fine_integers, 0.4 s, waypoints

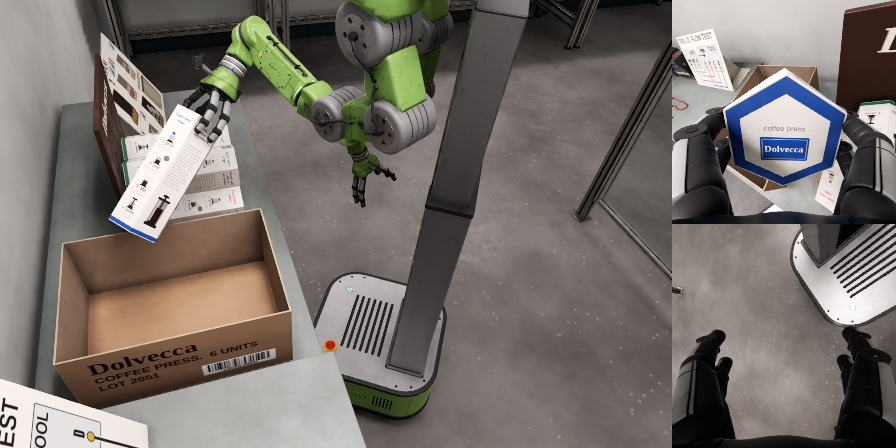R 125 -293 630, -39 -10 -92, 52 79 -31, 126, tips 18 -74 147, 18 74 147, -18 74 147, -18 -74 147. L 477 201 1124, 26 80 -54, 80 -49 -34, 99, tips 19 58 148, 18 -57 147, -18 -57 147, -18 58 147. Base. Camera -78 1044 1821, 17 -68 -72, -96 -29 5
12519,-29281,63039,-8541,-26421,3145,12610,1842,-7385,14667,1842,7371,14671,-1842,7372,14670,-1842,-7367,14672,47682,20068,112417,-20729,-9170,-8294,9922,1856,5840,14764,1842,-5682,14716,-1842,-5697,14717,-1842,5792,14687,0,0,0

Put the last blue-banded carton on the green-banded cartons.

12518,-29282,63032,-8545,-26426,3133,12610,1842,-7381,14669,1842,7362,14675,-1842,7362,14675,-1842,-7362,14675,46205,6038,108616,-18951,-7818,-14015,8440,1862,3348,14815,1842,-1699,14404,-1842,-1865,14524,-1842,1836,14525,4,-12,-2
